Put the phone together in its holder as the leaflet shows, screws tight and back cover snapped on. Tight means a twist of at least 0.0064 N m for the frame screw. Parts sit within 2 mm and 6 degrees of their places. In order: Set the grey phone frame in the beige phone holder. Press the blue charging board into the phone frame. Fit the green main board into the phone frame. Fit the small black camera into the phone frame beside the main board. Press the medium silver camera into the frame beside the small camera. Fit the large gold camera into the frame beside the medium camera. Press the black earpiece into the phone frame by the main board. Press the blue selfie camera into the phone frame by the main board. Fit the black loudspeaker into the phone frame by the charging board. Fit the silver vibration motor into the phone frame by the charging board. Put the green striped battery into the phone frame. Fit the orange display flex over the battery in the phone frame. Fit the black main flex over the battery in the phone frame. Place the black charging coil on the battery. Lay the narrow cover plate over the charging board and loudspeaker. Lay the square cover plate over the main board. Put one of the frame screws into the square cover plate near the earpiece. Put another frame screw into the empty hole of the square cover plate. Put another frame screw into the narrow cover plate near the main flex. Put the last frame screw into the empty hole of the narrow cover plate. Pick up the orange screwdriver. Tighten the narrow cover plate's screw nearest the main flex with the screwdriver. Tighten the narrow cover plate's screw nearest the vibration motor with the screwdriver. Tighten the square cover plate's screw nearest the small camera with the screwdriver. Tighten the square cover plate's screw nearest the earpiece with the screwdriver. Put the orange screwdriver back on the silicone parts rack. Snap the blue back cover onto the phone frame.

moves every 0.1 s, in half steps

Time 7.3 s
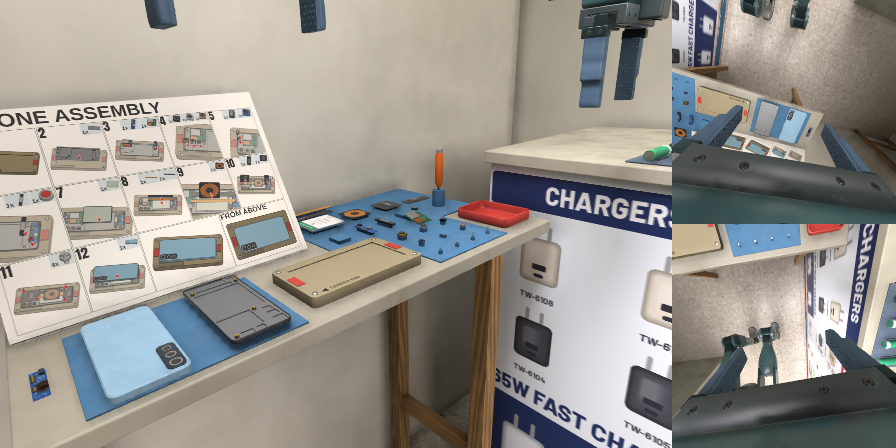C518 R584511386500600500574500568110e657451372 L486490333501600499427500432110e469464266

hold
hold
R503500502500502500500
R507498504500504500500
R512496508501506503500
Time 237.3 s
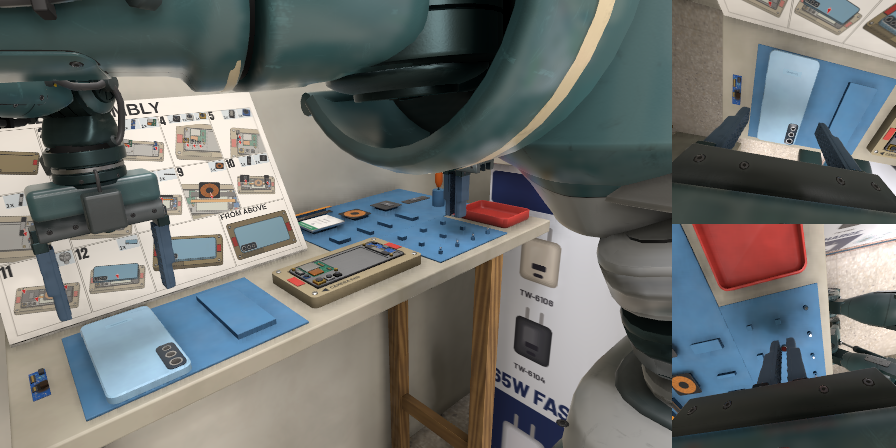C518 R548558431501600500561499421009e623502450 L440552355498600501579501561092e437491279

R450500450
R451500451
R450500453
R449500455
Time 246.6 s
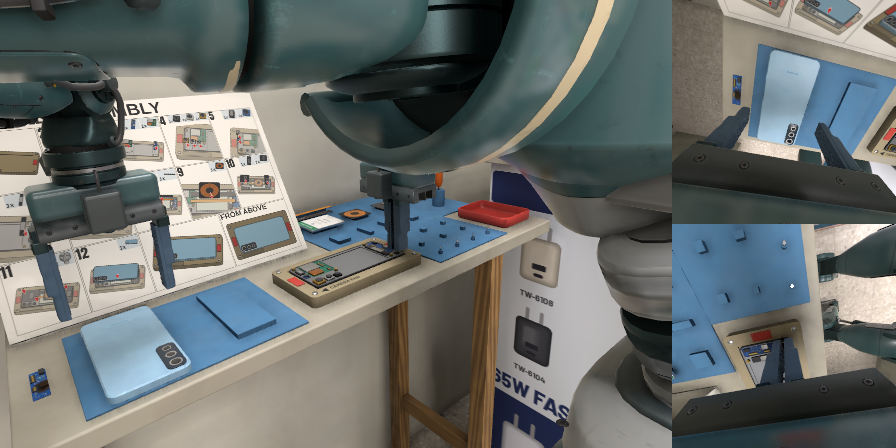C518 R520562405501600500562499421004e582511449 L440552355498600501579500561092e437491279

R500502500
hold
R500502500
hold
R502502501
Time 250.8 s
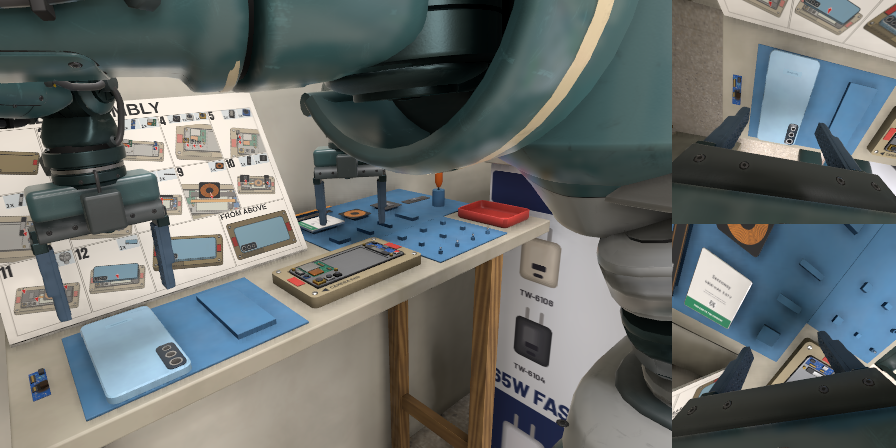C518 R503558429501600500600499493090e577503449 L440552355498600501579501561092e437491279

R480500530500466503500
R480500530499466502500
R480500530500466500500
R480502530500466500500
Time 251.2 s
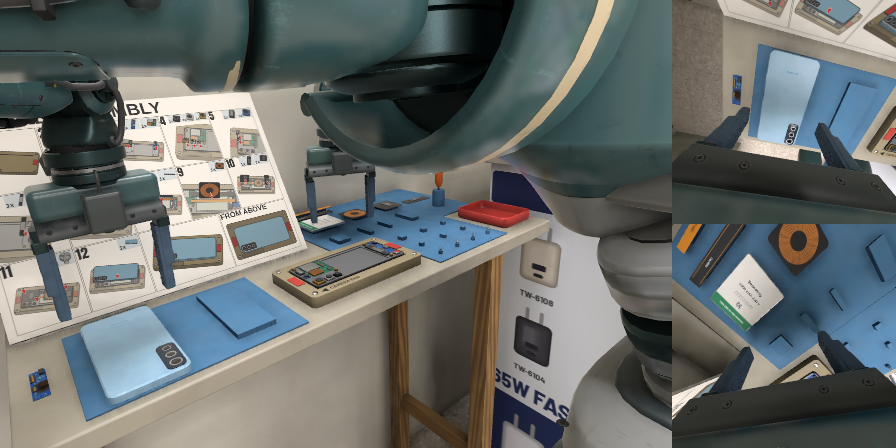C518 R499558435500600500598500518090e575502449 L440552355498600501579501561092e437491279

R480502530500466500500
R478500529500466500500
R478500529502466501500
R478500529502466501500
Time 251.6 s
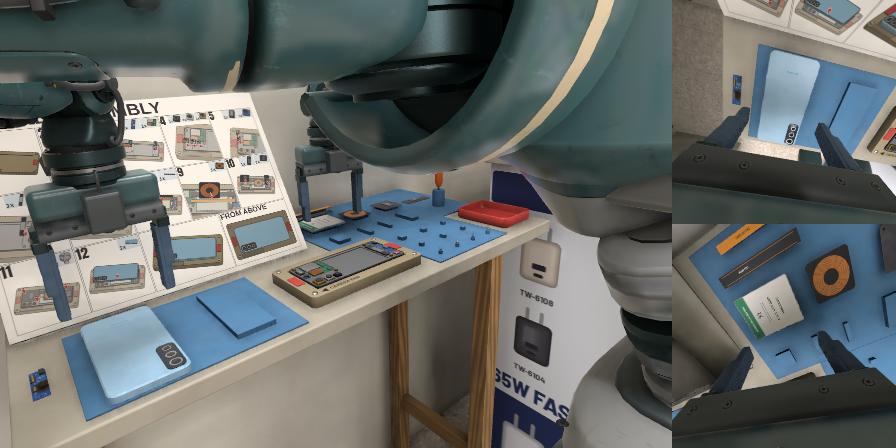C518 R495559441500600500591500542090e571501448 L440552355498600501579501561092e437491279

R481500528500466500500
R481502528500468500500
R482506527500480500500
R484508525502492501500
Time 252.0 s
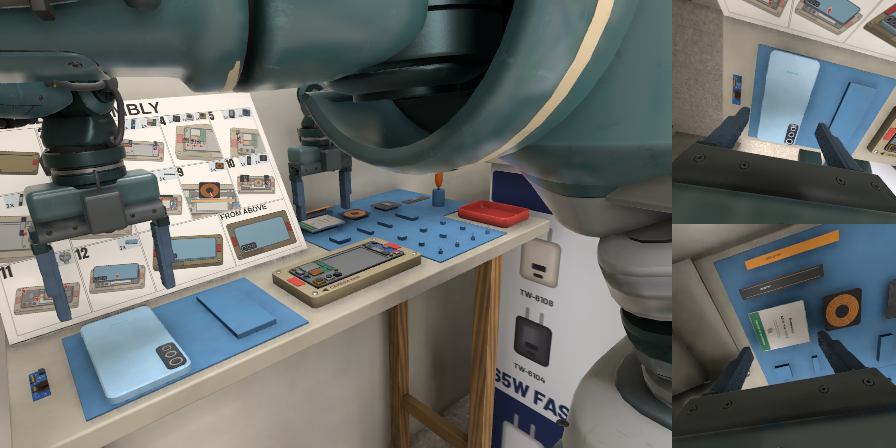C518 R492559447500600500581500558090e567501446 L440552355498600501579501561092e437491279

R484512521
R487512520
R491510516
R494508508
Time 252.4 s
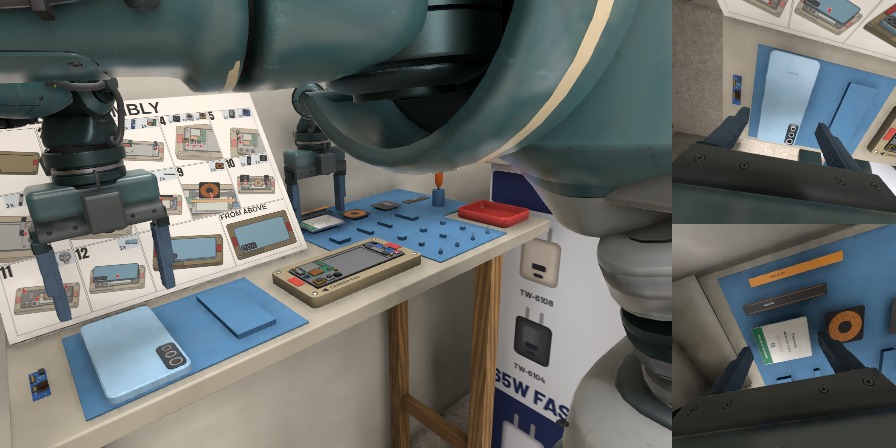C518 R489561451500600500581500559090e564501444 L440552355498600501579501561092e437491279

R496508502
R499508502
hold
R499502502
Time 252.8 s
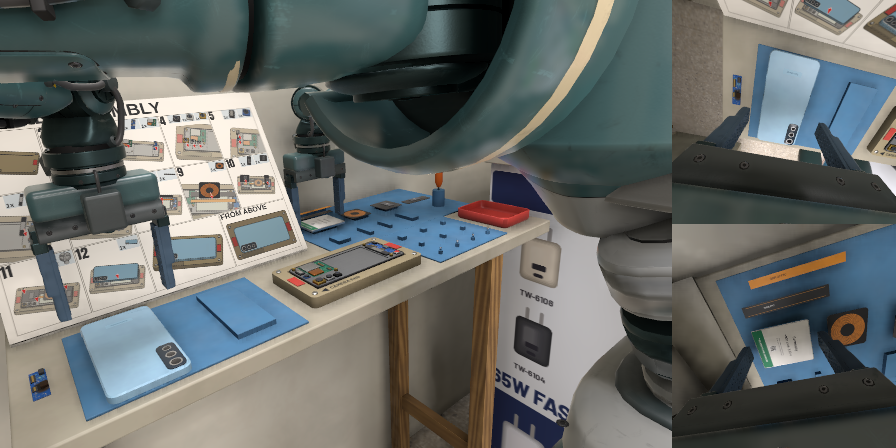C518 R489563451500600501581500559090e563502444 L440552355498600501579501561092e437491279

hold
hold
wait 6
R501504498
R501506498
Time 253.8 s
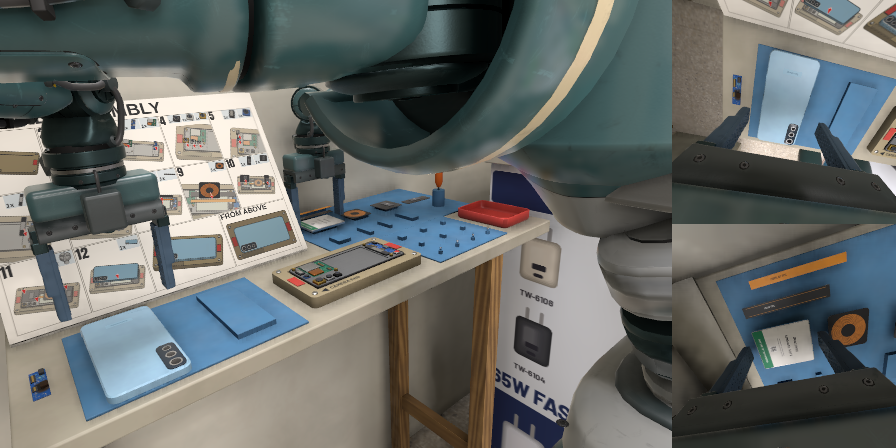C518 R489563451499600501581500559090e563502444 L440552355498600501579500561092e437491279

R501506498
R500506500
R500506500498498499500
R499504502
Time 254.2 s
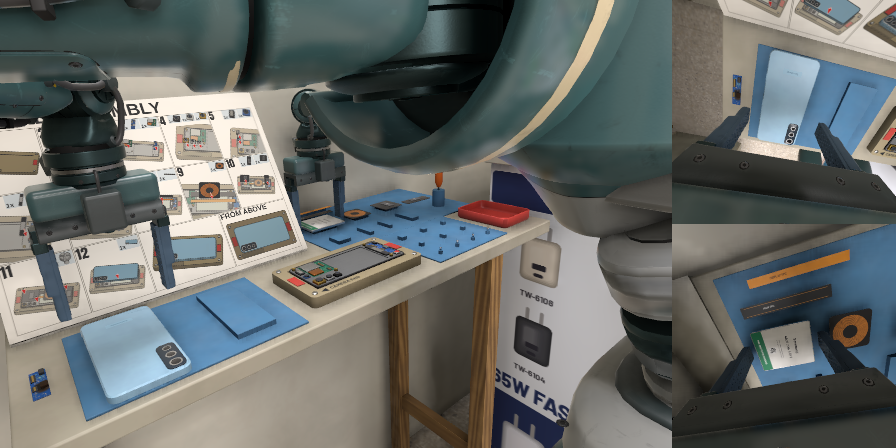C518 R489565451500600500581500559090e563503443 L440552355498600501579501561092e437491279

R500504500500500500500
hold
R500502500
hold
hold
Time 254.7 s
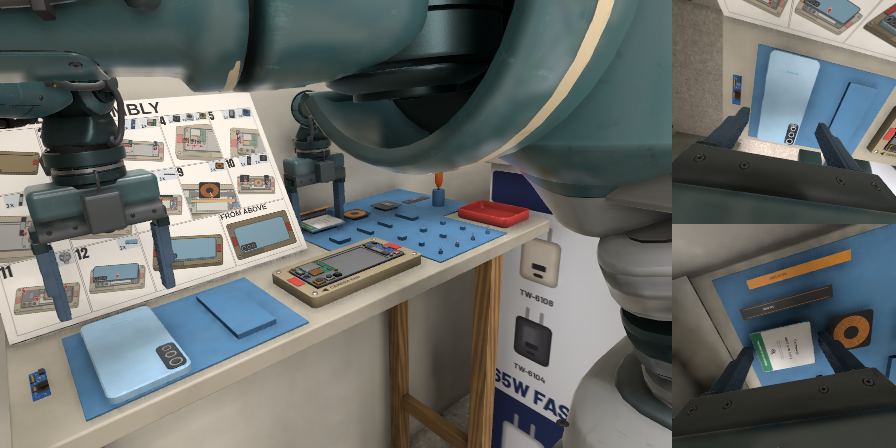C518 R489565451500600500581500559090e563503443 L440552355498600501579500561092e437491279

hold
R500500500500500500483
hold
hold
hold
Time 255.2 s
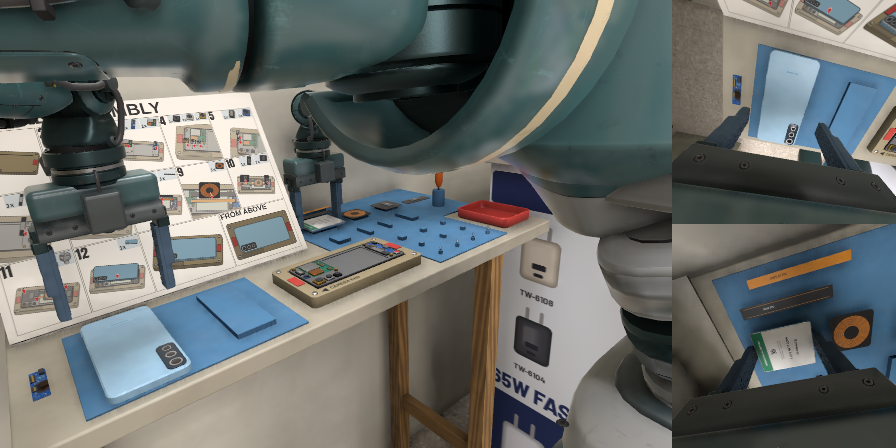C518 R489565451500600500581500559077e563503443 L440552355498600501579500561092e437491279

hold
R500500500500500500494
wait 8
R500496500
R500492500
R500490500
R501490498
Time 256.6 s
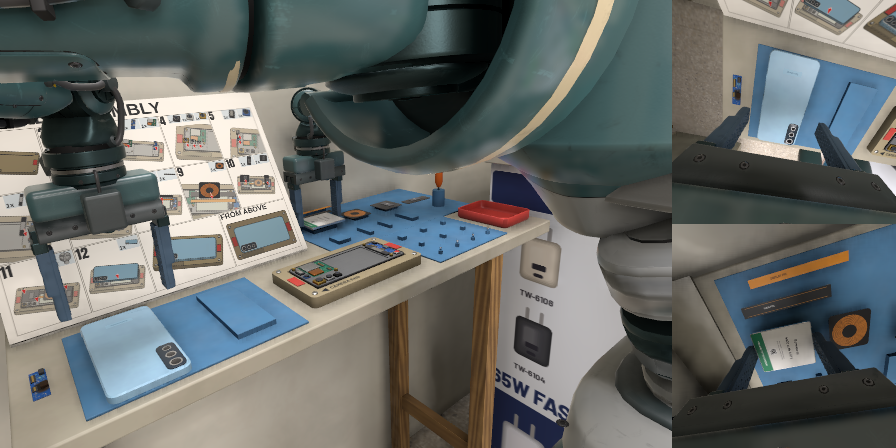C518 R489564451500600500581500559077e563503444 L440552355498600501579500561092e437491279

R505486494
R510484490
R512482487
R512484484
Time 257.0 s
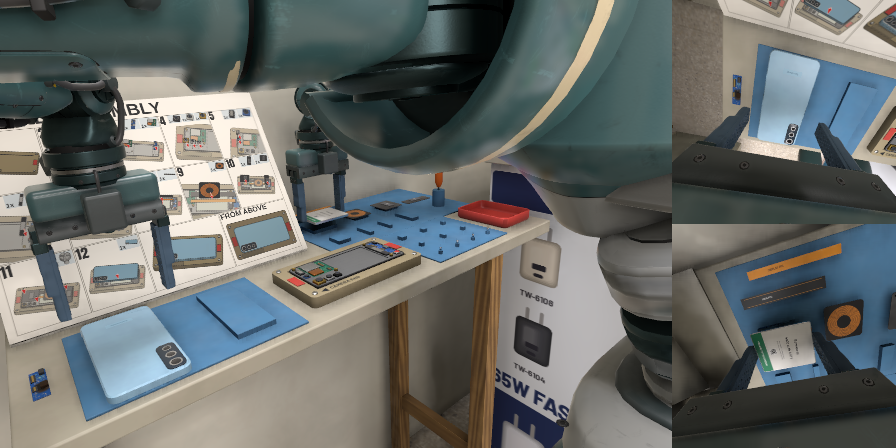C518 R491560449500600500581500559077e565501445 L440552355499600501579500561092e437491279

R515488474
R521492466
R524494461
R524496461
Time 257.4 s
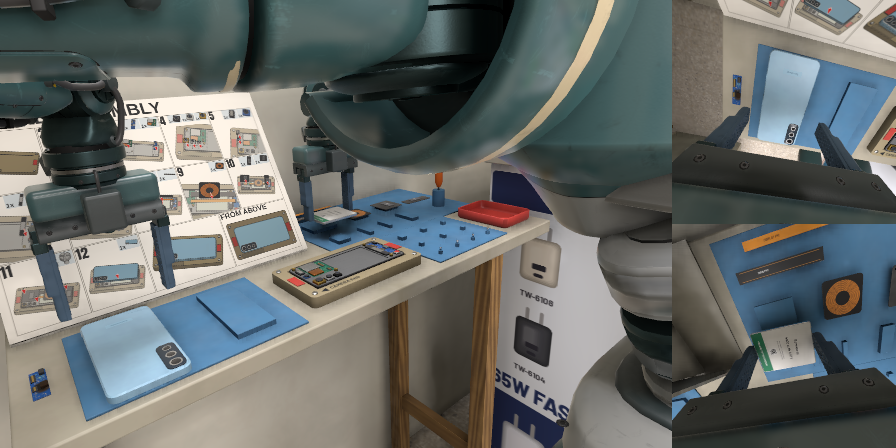C518 R495559442499600501581500559077e570501447 L440552355499600501579500561092e437491279

R525496459
R524498458
R517498453
R512500447498498499500
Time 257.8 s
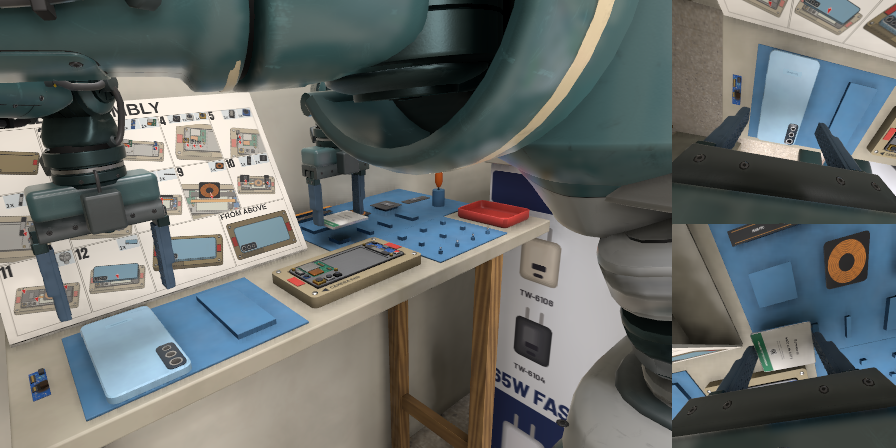C518 R499558432500600500581500559077e573501449 L440552355499600501579500561092e437491279

R509500444
R507500443500498500500
R508500446
R508500446
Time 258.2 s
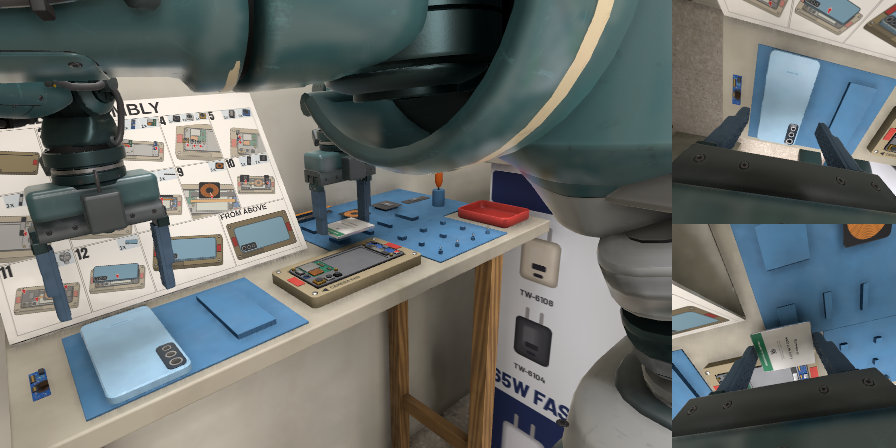C518 R501558420500600501580500560077e572502448 L440552355499600501579500561092e437491279

R507500443498498499500
R506500442
R505502444500498500500
R505502446
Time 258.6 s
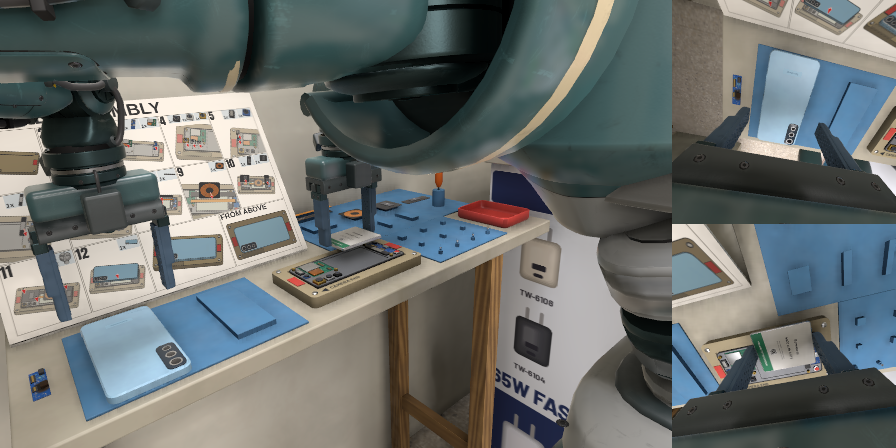C518 R502559408500600500579500561077e569503446 L440552355499600501579500561092e437491279

R505504459
R504506471
R504506478
R504506478
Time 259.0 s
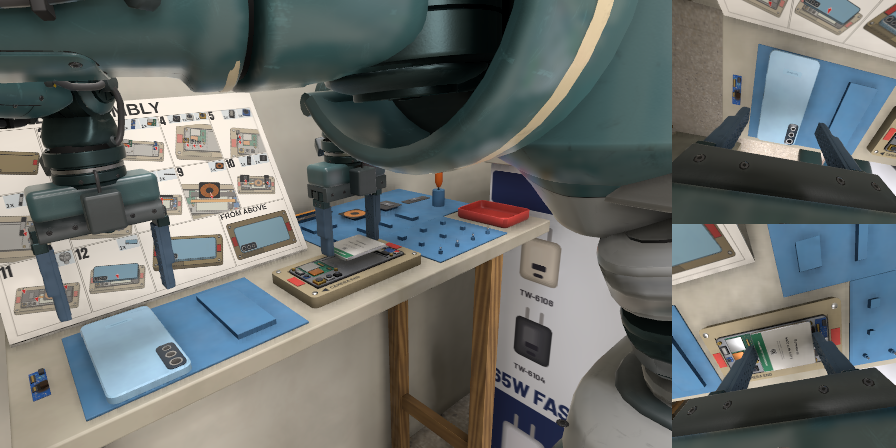C518 R503560402500600500579500561077e566504445 L440552355498600501579500561092e437491279

R504506485
R500506493
R500504497
R500504497
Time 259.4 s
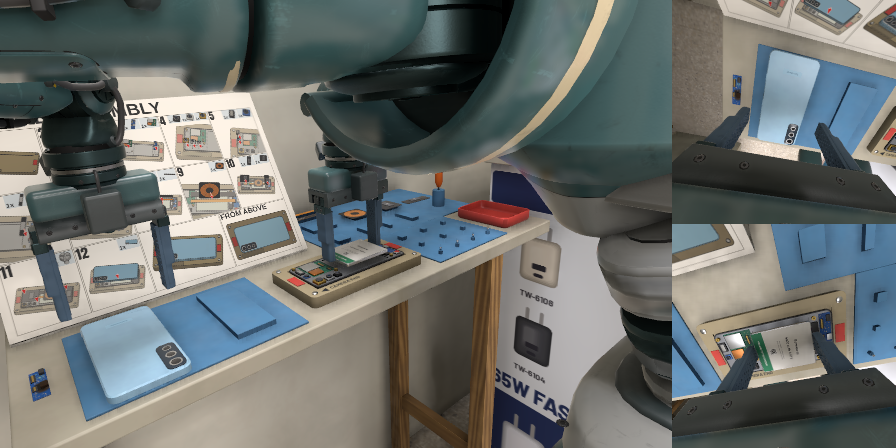C518 R504561400500600500579500561077e566505444 L440552355498600501579500561092e437491279

R500504497
R500506497
hold
R500500500
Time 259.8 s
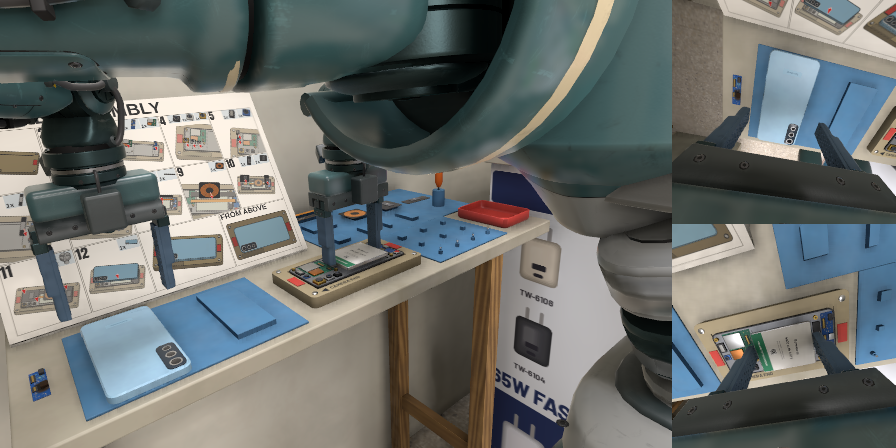C518 R504562400500600500579500561077e565505444 L440552355498600501579500561092e437491279

hold
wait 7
R502502501
hold
R500502503
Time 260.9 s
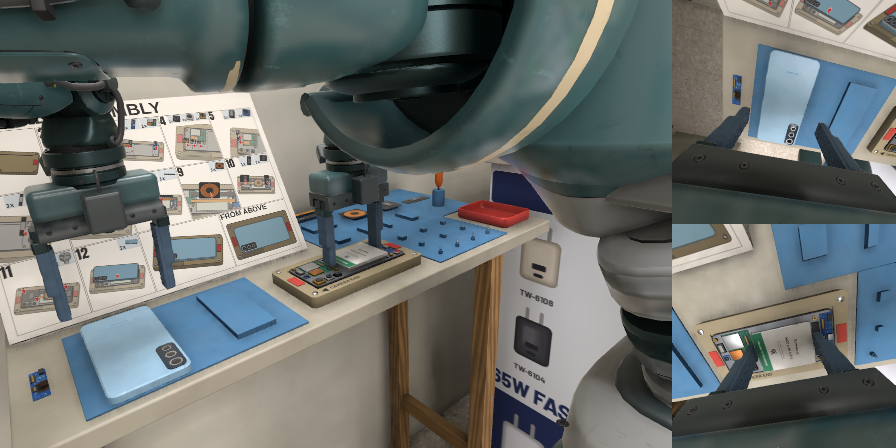C518 R504562400500600500579500561077e566505444 L440552355498600501579500561092e437491279

R500502503
hold
R500502500
hold
hold
R500500500
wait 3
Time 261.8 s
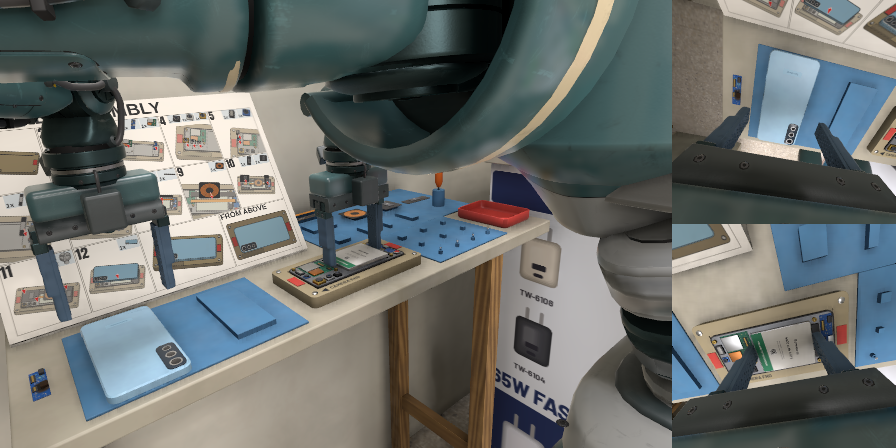C518 R504562401500600500579500561077e566506444 L440552355498600501579500561092e437491279

hold
hold
hold
hold
hold
hold
R501500498
hold
R500502500
R500502500
hold
R500500500
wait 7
R500500497
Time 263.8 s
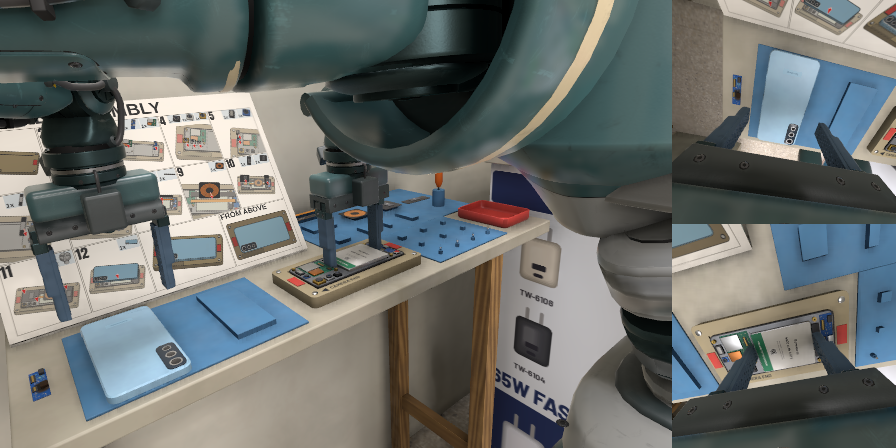C518 R504563400500600500579500561077e566506444 L440552355498600501579500561092e437491279

hold
hold
R500500500
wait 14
R499500502500500500514
R499500502500500500504
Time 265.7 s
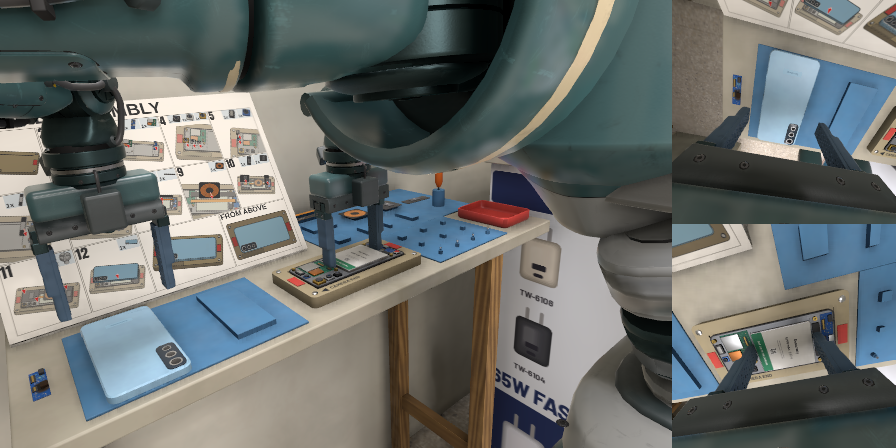C518 R504563400500600500579500561078e566506444 L440552355498600501579500561092e437491279

hold
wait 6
R500498500
R500496500
R500494500
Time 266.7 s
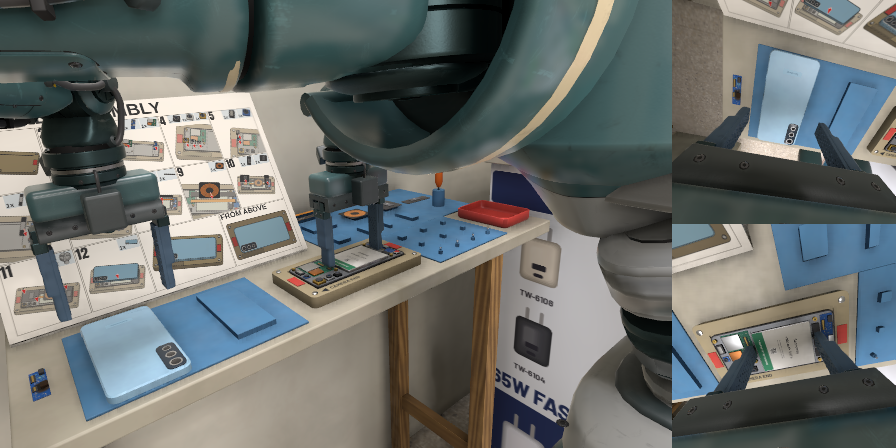C518 R504562400500600500579500561081e566505444 L440552355498600501579500561092e437491279

R500494500
R500494500
R501496498
hold
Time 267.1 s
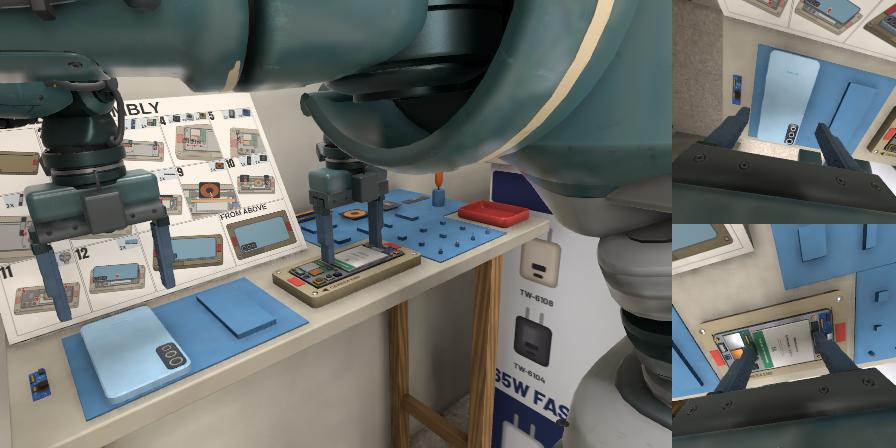C518 R504561400500600500579500561081e566505444 L440552355498600501579500561092e437491279

R500500500
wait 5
R500500500500500500460
R501500498500500500460
R501500498500500500460
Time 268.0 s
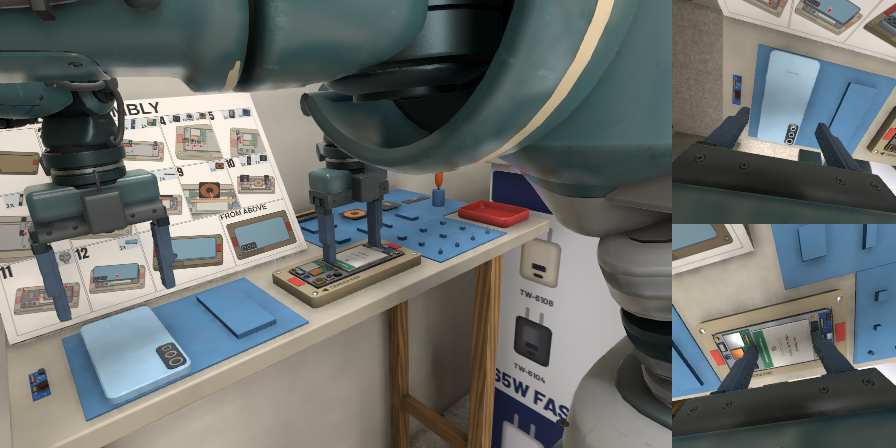C518 R504561400500600500579500561071e566505444 L440552355498600501579500561092e437491279

R501500498500500500460
R500500500500500500460
R500500500500500500466
hold
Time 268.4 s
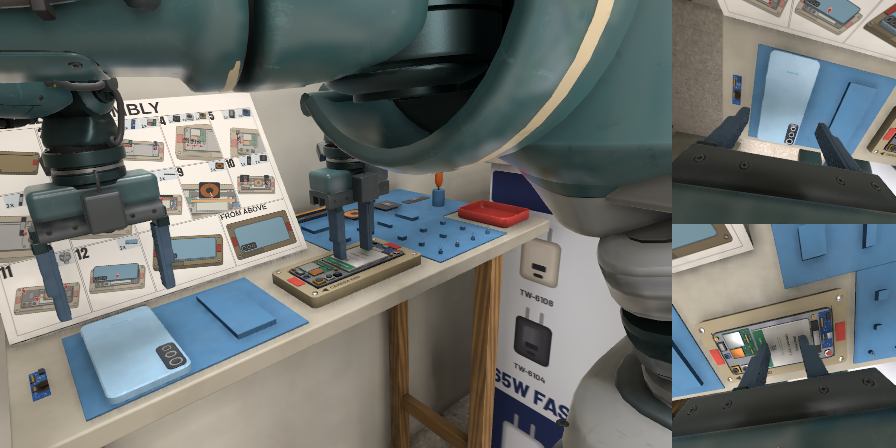C518 R504561400500600500579500561035e566505444 L440552355498600501579500561092e437491279

hold
hold
hold
R500502500
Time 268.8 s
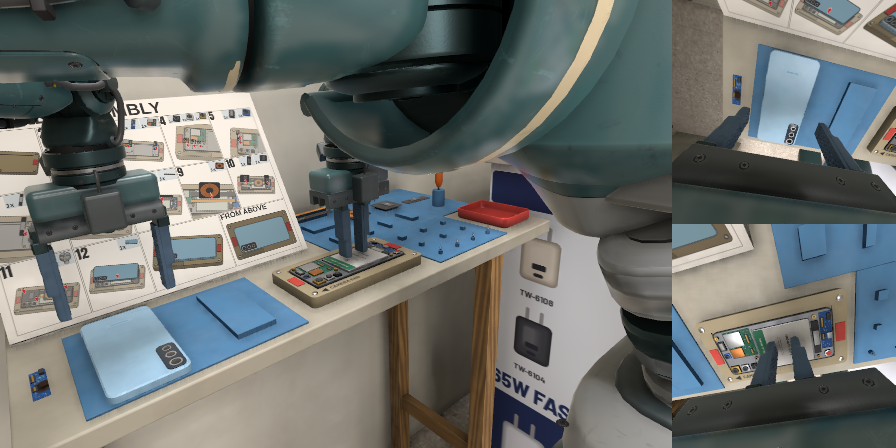C518 R504561400500600500579500561019e566505444 L440552355498600501579500561092e437491279

hold
hold
R501502498
hold
hold
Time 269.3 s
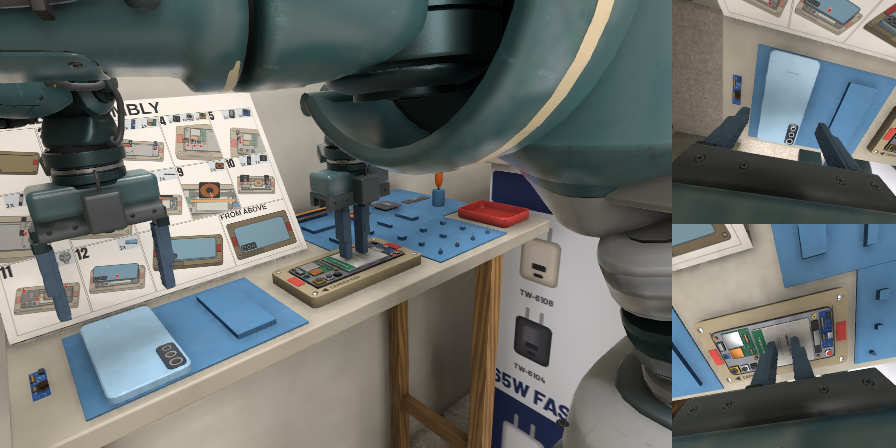C518 R504562400500600500579500561019e566505444 L440552355498600501579500561092e437491279

R500502500
hold
hold
R500502500
hold
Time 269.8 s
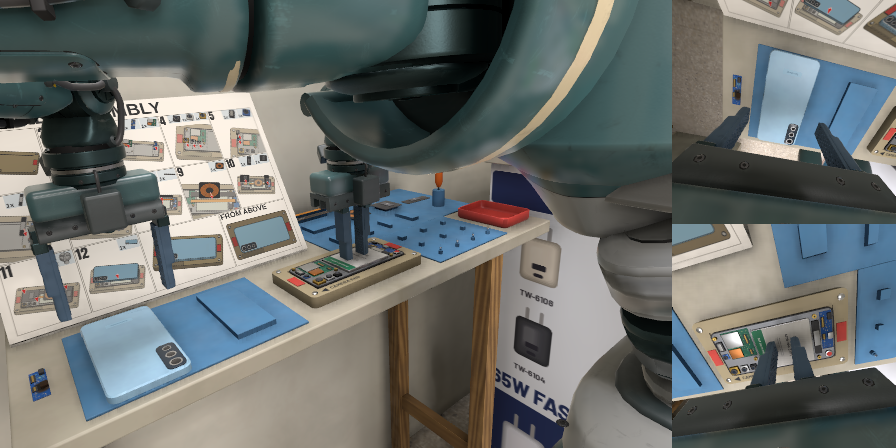C518 R504562400500600500579500561019e566505444 L440552355498600501579500561092e437491279

R499502502
hold
R500502500
hold
R500504500
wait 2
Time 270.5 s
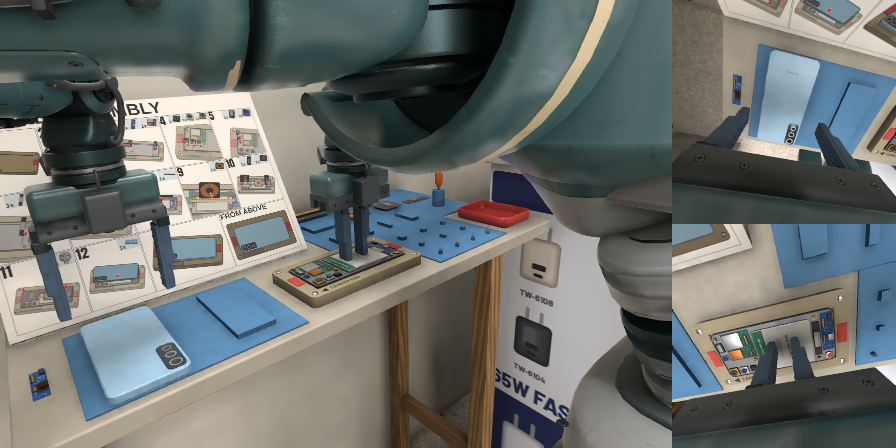C518 R504562400500600500579500561019e566506444 L440552355498600501579500561092e437491279

R500506500
hold
hold
R501508498
hold
R500500500
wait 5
R501500498500500500540
R501492498500500500540
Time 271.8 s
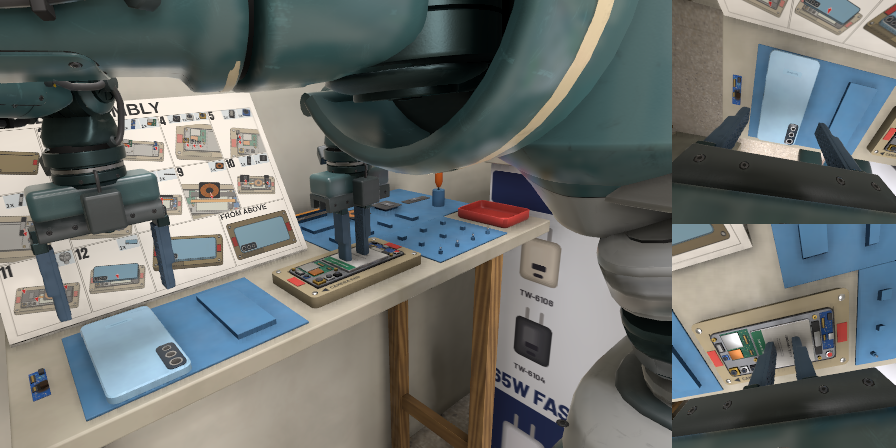C518 R504562400500600500579500561027e566505444 L440552355498600501579500561092e437491279

R502486501500500500540
R502482511500500500540
R502484521500500500540
R502486524500500500540
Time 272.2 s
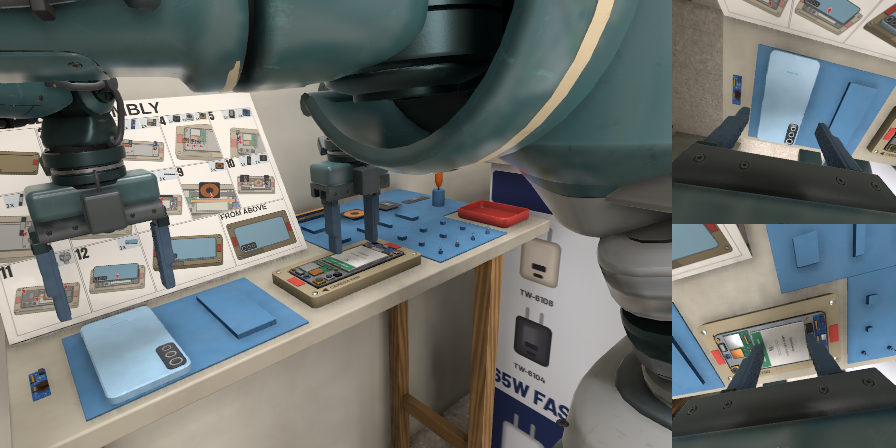C518 R505559403500600500579500561063e567504445 L440552355498600501579500561092e437491279

R502486527500500500540
R501490538502500501540
R499496552503500502533
R499500559505500504500
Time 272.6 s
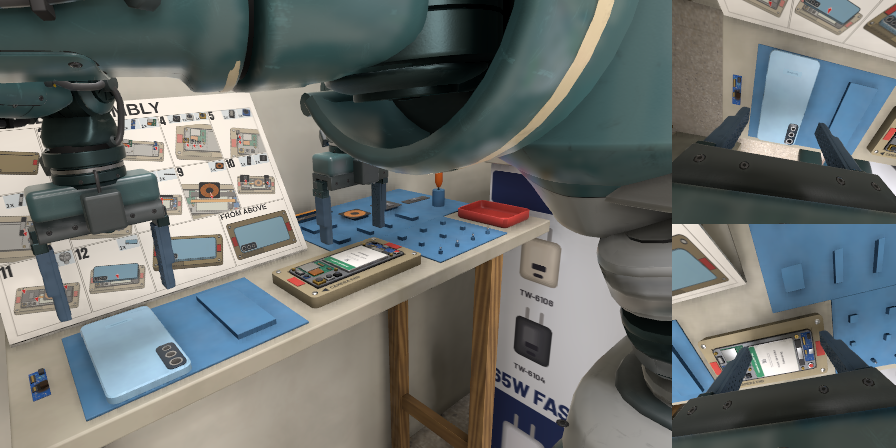C518 R505557411499600502579500561099e571502447 L440552355498600501579500561092e437491279

R499502559505500504500
R498502556505500504500
R498502556505500504500
R498500556505500504500
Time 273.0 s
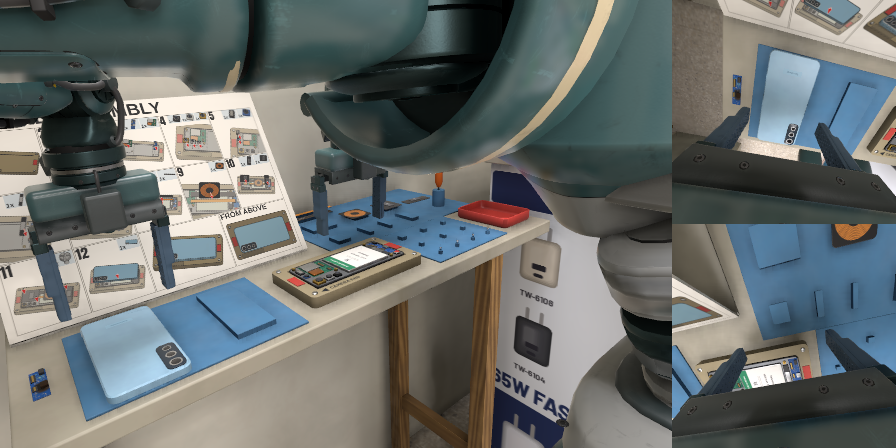C518 R504558424496600505579500561110e576501450 L440552355499600501579500561092e437491279

R499498559505500504500
R500498560505500504500
R499500559505500504500
R492502554505500504500
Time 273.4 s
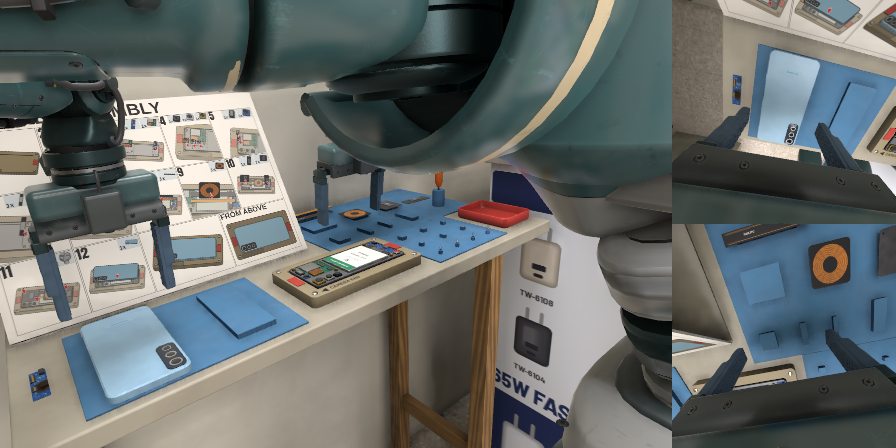C518 R504557434494599508579500561110e580500451 L440552355498600501579500561092e437491279

R486502549506500505500
R481502546506500505500
R477502548506500505500
R477502548506500505500
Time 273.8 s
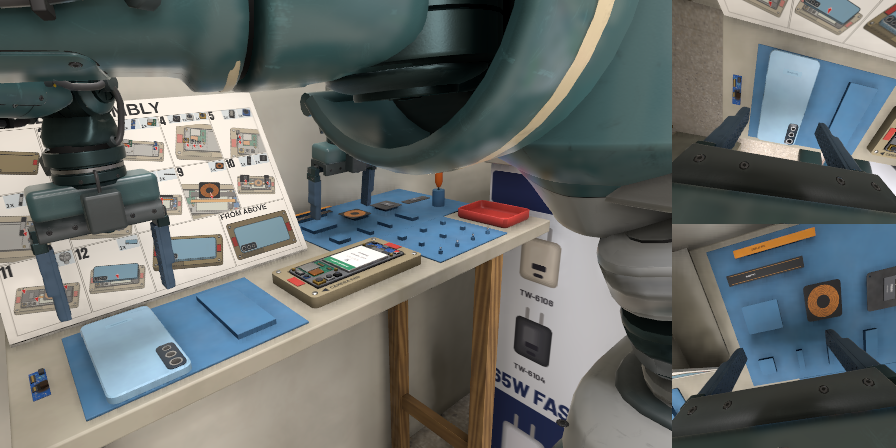C518 R500558446490599512579500561110e580500451 L440552355498600501579501561092e437491279

R480502547508500506500
R481502548508500506500
R481502548506500505500
R479502542506500502500
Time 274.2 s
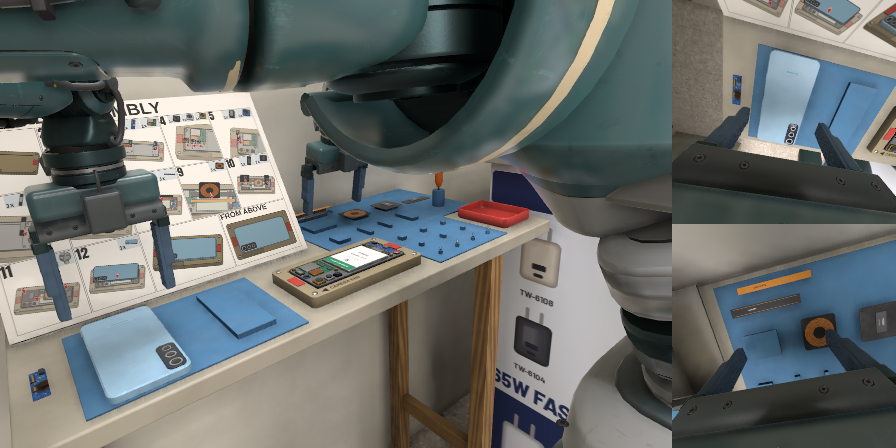C518 R496558455487598517579500561110e578499450 L440552355498600501579501561092e437491279

R476502535506500502500
R476504532506500502500
R477506530507500500500
R478506529507500500500
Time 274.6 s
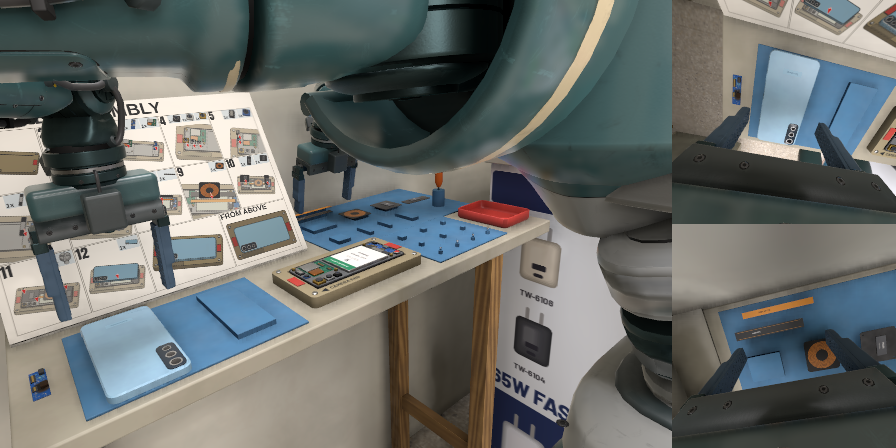C518 R491559462486597521579498561110e573500449 L440552355498600501579501561092e437491279

R480506527
R484506521503500500500
R489506514
R492504511
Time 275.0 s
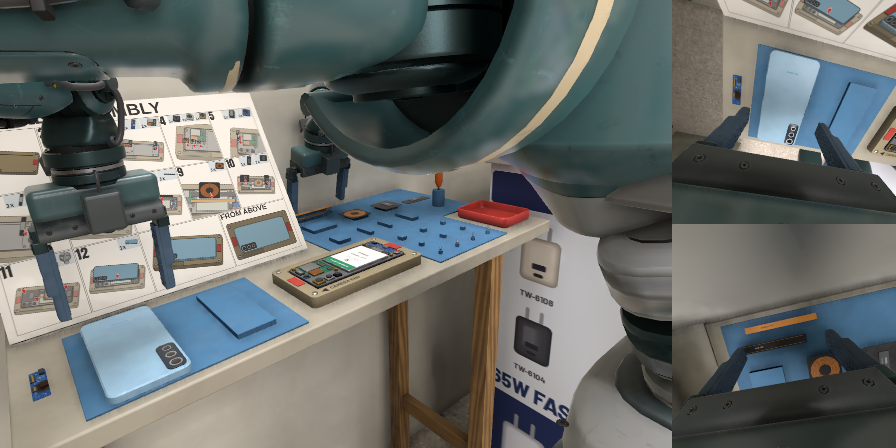C518 R488561467487596523579496561110e569500447 L440552355498600501579501561092e437491279

R493504510
R494504505
R498502503
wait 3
R499500502
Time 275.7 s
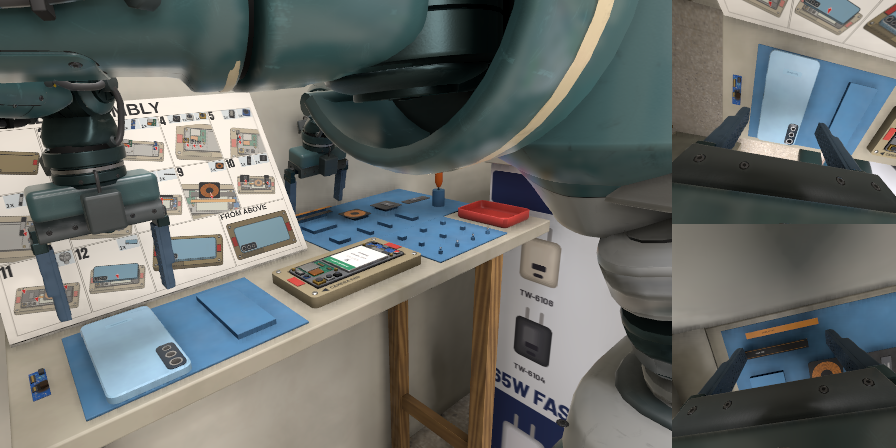C518 R487561468486596523579496561110e568500446 L440552355498600501579500561092e437491279

R496502505
R494502508
R491504508
R491504508
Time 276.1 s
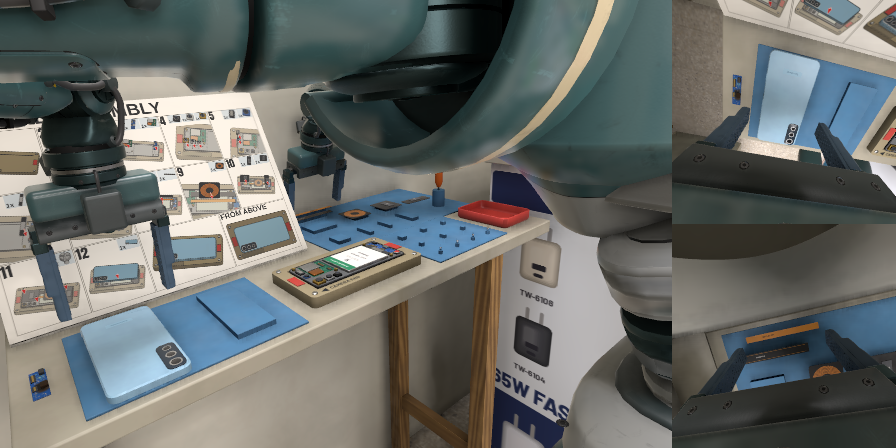C518 R486562470486596523579496561110e566501446 L440552355498600501579501561092e437491279

R494504508
R495502506
R495504504
R495504504
